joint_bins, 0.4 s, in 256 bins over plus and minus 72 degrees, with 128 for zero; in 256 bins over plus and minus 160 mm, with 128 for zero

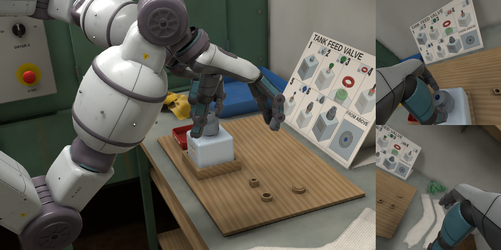R joints 38 -23 -10 128 -27 -111 -7, 600 -33 324, 1 0 -100, 100 0 1, 119, tips 21 -13 152, 30 130 154, 6 130 155. L joints 75 68 -78 119 35 -79 92, 629 364 169, 0 -3 -100, -83 -56 2, 31, tips 21 -22 153, 22 -93 155, 8 -54 93. Torso joints 520. Base. Camera 388 -864 732, 13 89 -43, 98 -18 -7

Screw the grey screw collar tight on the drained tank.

128 128 128 128 128 128 128 255 128 128 128 128 128 128 128 128 128 126 110 136 115 140 79 185 66 128 128 128 128 128 128 128 128 128 129 128 128 128
